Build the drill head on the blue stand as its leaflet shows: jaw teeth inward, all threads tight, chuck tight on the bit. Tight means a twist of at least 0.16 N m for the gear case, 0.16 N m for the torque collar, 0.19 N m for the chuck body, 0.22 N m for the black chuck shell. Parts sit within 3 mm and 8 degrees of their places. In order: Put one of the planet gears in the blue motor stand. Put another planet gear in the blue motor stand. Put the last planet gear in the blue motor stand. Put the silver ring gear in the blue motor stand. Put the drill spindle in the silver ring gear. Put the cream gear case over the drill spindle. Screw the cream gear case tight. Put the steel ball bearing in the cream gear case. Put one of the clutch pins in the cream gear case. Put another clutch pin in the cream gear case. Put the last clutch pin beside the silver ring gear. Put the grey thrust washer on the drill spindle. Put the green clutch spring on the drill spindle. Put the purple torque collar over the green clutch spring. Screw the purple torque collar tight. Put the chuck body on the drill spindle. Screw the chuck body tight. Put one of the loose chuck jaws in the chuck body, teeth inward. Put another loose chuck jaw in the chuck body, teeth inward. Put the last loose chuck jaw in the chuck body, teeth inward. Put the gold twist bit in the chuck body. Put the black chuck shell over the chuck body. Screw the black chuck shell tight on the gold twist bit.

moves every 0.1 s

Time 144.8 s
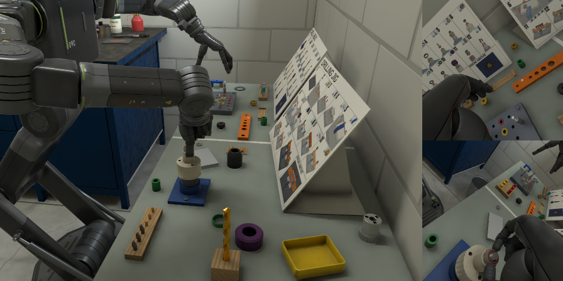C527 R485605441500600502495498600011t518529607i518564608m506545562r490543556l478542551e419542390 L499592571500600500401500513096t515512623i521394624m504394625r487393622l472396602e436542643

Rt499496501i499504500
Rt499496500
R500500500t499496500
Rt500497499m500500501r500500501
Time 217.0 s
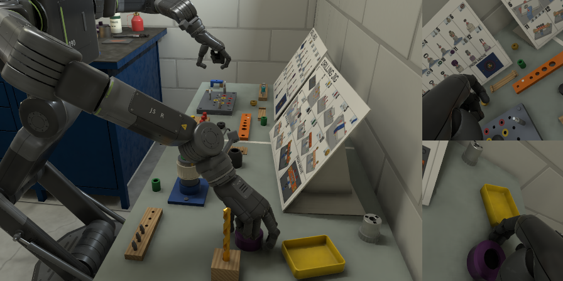C527 R517630396500600500585500448068t515505625i524588625m506588625r490540566l479539560e430539396 L500592571500600500401500513033t515486608i516420609m506456574r490459566l478460560e436540643

Rt500504500i500495500m500495500
Rt500504500i500495500m500495500
Rt500504500i500495500m500495500
Rt500504500i500495500m500495500
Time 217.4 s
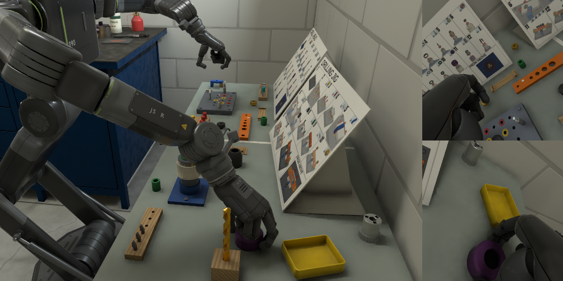C527 R517630397500600500585500448056t515510625i524582625m506581625r490540566l479539560e430539396 L500592571500600500401500513033t515486608i516420609m506456574r490459566l478460560e436540643

Rt500504500i500495500m500495500
Rt500501500i500499500m500499500
Rt500509499i500497499m500497499r500500499l500500499
Rt501518498i499494499m500494498r500500497l500500497
Rt501521497i499491499m500491498l501500497
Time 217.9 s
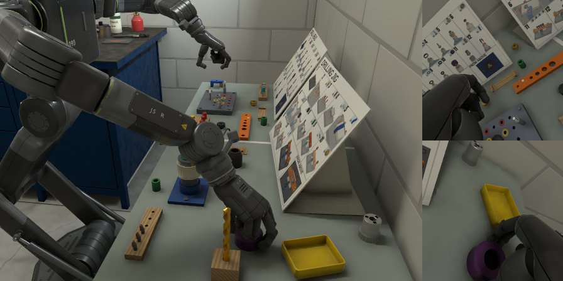C527 R517630397500600500585500448053t515512624i524580625m506580625r490540565l479539559e430539396 L500592571500600500401500513033t515486608i516420609m506456574r490459566l478460560e436540643

Ri499490499r500500497
Rt501521497i499488499m500488498r500500497l501501497
hold
Rr500500497
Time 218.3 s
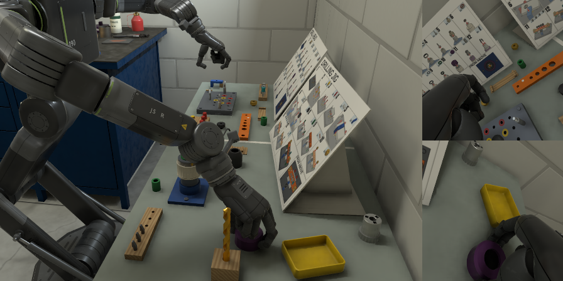C527 R517630397500600500585500448052t515512624i524579625m506579625r490540561l479540555e430539396 L500592571500600500401500513033t515486608i516420609m506456574r490459566l478460560e436540643

Rr500500497l500500498
hold
R499494500500499500500r500501497l500500498
R499481501500495500500
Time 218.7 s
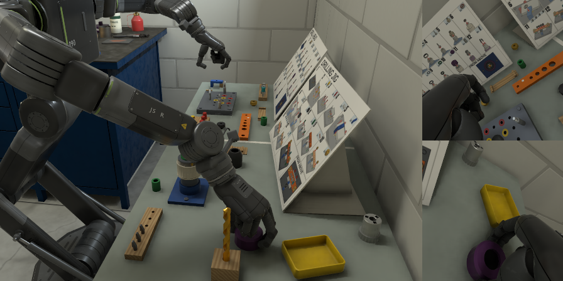C527 R517629396500600500586500449052t515512624i524579625m506579625r491541558l479540552e430539396 L500592571500600500401500513033t515486608i516420609m506456574r490459566l478460560e436540643

R497467503500488500500
R491456511500476500500r499501499l500501499
R484453518500466500500e468480480
R480456526501460500500e466485481
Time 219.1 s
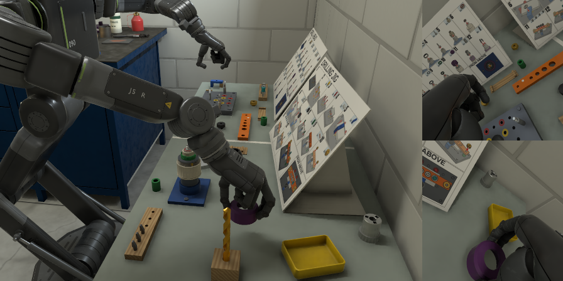C527 R513613401500600499598500480052t515512624i524579625m506579625r490542556l478541551e422532391 L500592571500600499401500513033t515486608i516420609m506456574r490459566l478460560e435540643

R477463529501459500500t502521497r500502499l500501499e471489485
R476471531501458500500
R476474532501458500500
R476477532501458500500
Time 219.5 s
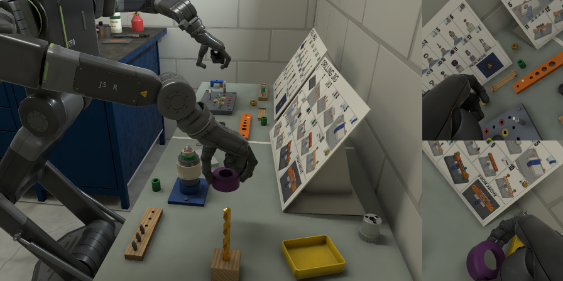C527 R505602413500600500594500534052t516512624i524579625m506579625r490543556l478542551e411529386 L500592571500600500401500513033t515486608i516420609m506456574r490459566l478460560e436540643

R476478533501459500500
R475479533501458500500
R474479535501458501500
R472480536500458501500e506498502
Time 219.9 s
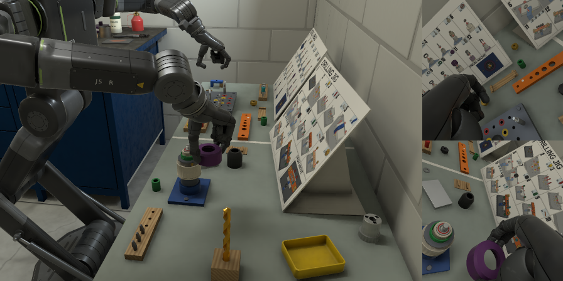C527 R495594425500600500563500578052t516512624i524579625m506579625r490543556l478542551e409531385 L500592571500600500401500513033t515486608i516420609m506456574r490459566l478460560e436540643

R471483539500459501500e510496504
R469492541500460501500e512498505
R472503538500465501500
R481517524501477501500
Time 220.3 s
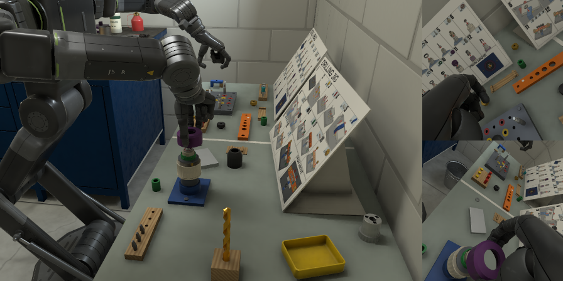C527 R485592440500600499519501598052t516512624i524579625m506579625r490543556l478542551e413530386 L500592571500600499401500513033t515486608i516420609m506456574r490459566l478460560e436540643

R491523511501489501500
R498517502
hold
hold
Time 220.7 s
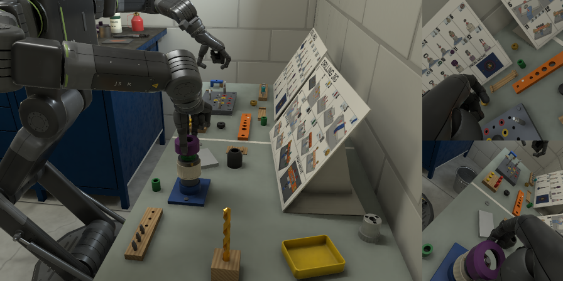C527 R484598441500600500514500599052t516512624i524579625m506579625r490543556l478542551e415533387 L500592571500600500401500513033t515486608i516420609m506456574r490459566l478460560e436540643

hold
R499499500
R499502500
R500504500
R500506500
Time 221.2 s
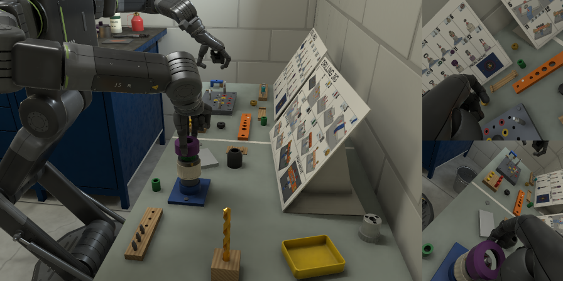C527 R484599441499600500514500599052t516512624i524579625m506579625r490543556l478542551e415533387 L500592571500600500401500513033t515486608i516420609m506456574r490459566l478460560e436540643

R500505500500499499500
R500506501
R500505501501500499500
R500505501
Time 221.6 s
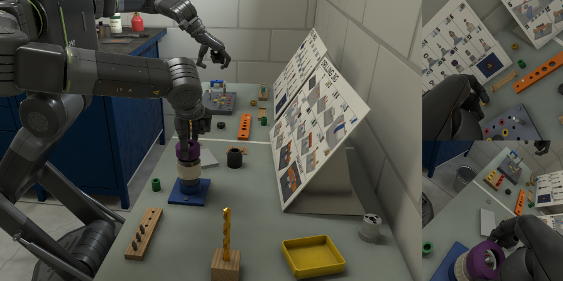C527 R484602441500600501513499599052t516512624i524579625m506579625r490543556l478542551e416535388 L500592571500600499401500513033t515486608i516420609m506456574r490459566l478460560e436540643

R499504500
R499504500
R499503500
R500502500
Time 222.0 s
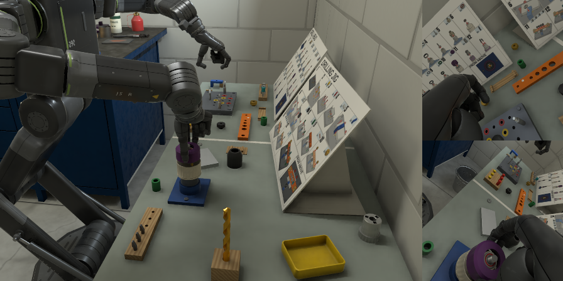C527 R484604441501600501513499599052t516512624i524579625m506579625r490543556l478542551e416535388 L500592571500600500401500513033t515486608i516420609m506456574r490459566l478460560e436540643

R500501500
R499501500
R499501500
R499501500
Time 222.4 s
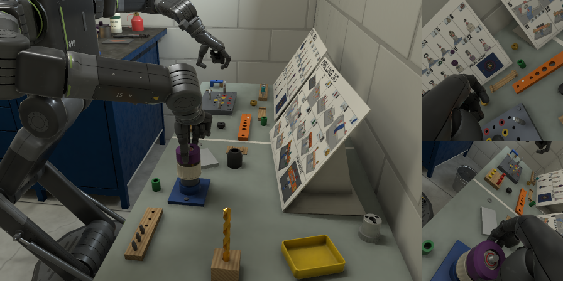C527 R484604441501600501513499599052t516512624i524579625m506579625r490543556l478542551e416536388 L500592571500600500401500513033t515486608i516420609m506456574r490459566l478460560e436540643

R499501500t500521497m501489497
R499500500
hold
hold
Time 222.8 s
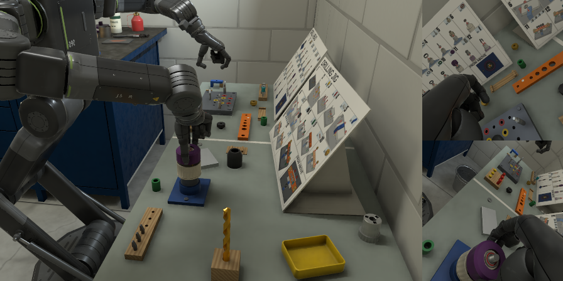C527 R484605441501600501513499599052t515512624i524579625m506579625r490543556l478542551e416536388 L500592571500600499401500513033t515486608i516420609m506456574r490459566l478460560e436540643

R499500500500505500500
R499500500500512500500e494495497
R499499499499523500500
R500499499499531500500
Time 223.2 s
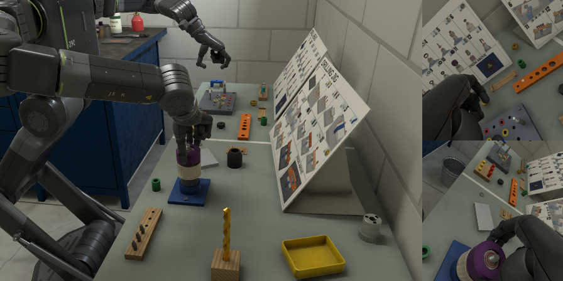C527 R484605441500600500533500594052t514512624i524579625m507579625r490543556l478542551e413534387 L500592571500600499401500513033t515486608i516420609m506456574r490459566l478460560e436540643

R500500499500536500500t503521497e480490492
R499500499500536500500
R499500498500535500500
R499500499500534500500e493489497
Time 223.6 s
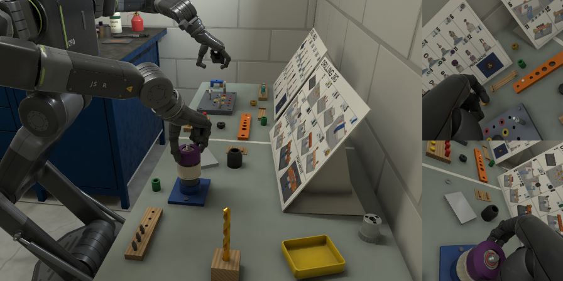C527 R484605441500600500572500569052t515512624i524579625m507579625r490543556l478542551e407531384 L500592571500600499401500513033t515486608i516420609m506456574r490459566l478460560e436540643

R499500499500533501500
R498500499500532501500
R498500499500533501500
R498500499500537500500e505503502
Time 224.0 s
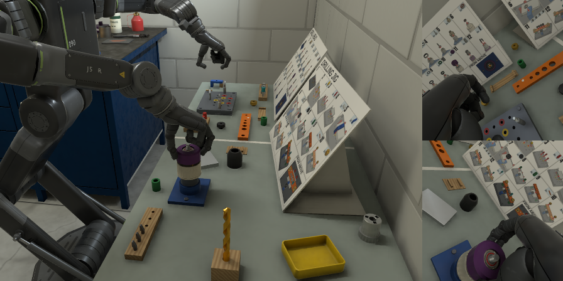C527 R484605441500600500594500533052t515512624i524579626m507579625r490543556l478542551e405529384 L500592571500600499401500513033t515486608i516420609m506456574r490459566l478460560e436540643

R499500499499540500500
R498500499499545500500t503521497
R498500499500551500500
R498500499500555500500e540506518
